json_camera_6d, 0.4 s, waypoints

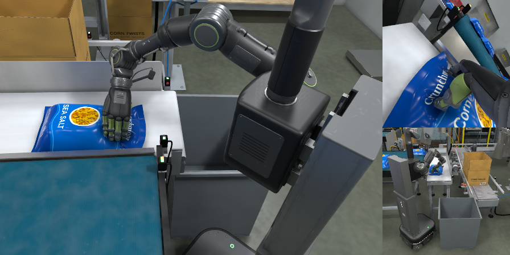R -213 5 994, -20 73 65, 6 68 -73, 65, tips 13 4 112, 23 82 114, 7 87 114, -11 93 111, -28 89 95. Camera 1570, 8 -72 -69
{"arm": {"position": [-0.213, 0.005, 0.994], "rotation": [0.978, 0.104, 0.181, 0.064, 0.676, -0.734], "gripper": 0.065, "thumb": [0.013, 0.004, 0.112], "index": [0.023, 0.082, 0.114], "middle": [0.007, 0.087, 0.114], "ring": [-0.011, 0.093, 0.111], "little": [-0.028, 0.089, 0.095]}}

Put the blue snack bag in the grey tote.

{"arm": {"position": [-0.213, 0.010, 1.000], "rotation": [0.980, 0.097, 0.173, 0.064, 0.672, -0.738], "gripper": 0.007, "thumb": [0.018, 0.041, 0.108], "index": [0.023, 0.059, 0.112], "middle": [0.006, 0.068, 0.112], "ring": [-0.011, 0.088, 0.112], "little": [-0.028, 0.085, 0.097]}}
